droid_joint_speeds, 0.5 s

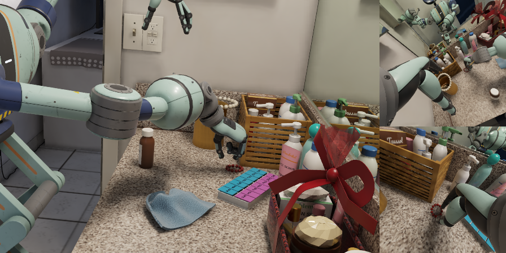R joints 82 -9 -91 58 -129 59 -98, 636 210 51, -1 30 -96, 100 3 0, 12, tips 15 27 124, 15 66 125, 7 43 74, -10 40 66. L joints 3 118 30 120 106 -72 42, 426 329 368, 0 0 -100, -100 0 0, 96, tips 15 12 123, 21 -106 124, 4 -106 125, -13 -107 122. Torso joints 302. Camera 553 -935 514, -3 95 -32, 100 6 8

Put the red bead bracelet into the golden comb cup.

[-0.09, -0.10, -0.07, -0.16, -0.08, -0.09, 0.06, 0.87, 0.000, 0.000, 0.000, 0.000, 0.000, 0.000, 0.000, 0.000, 0.000, 0.000, 0.000, 0.000, 0.00, 0.00, 0.00, 0.00, 0.00, 0.00, 0.00, 0.00, 0.000, 0.000, 0.000, 0.000, 0.000, 0.000, 0.000, 0.000, 0.000, 0.000, 0.000, 0.000, 0.000]
